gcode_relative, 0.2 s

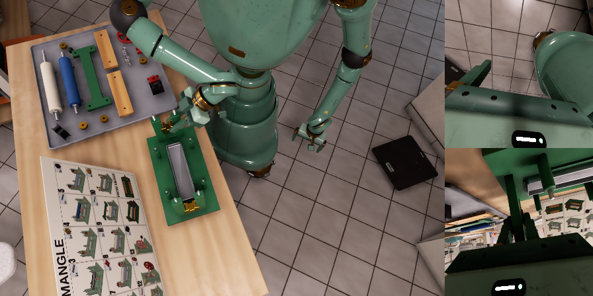R 457 -55 954, 57 -52 -64, 68 73 0, 23. L 75 344 521, 1 0 -100, 0 -100 0, 110. Base. Camera 779 291 1765, -37 -20 -91, -48 88 1

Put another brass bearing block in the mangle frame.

T1 G91 G1 X-0.4 Y-0.2 Z-19.7 A0.0 B0.0 C0.0 S0.0
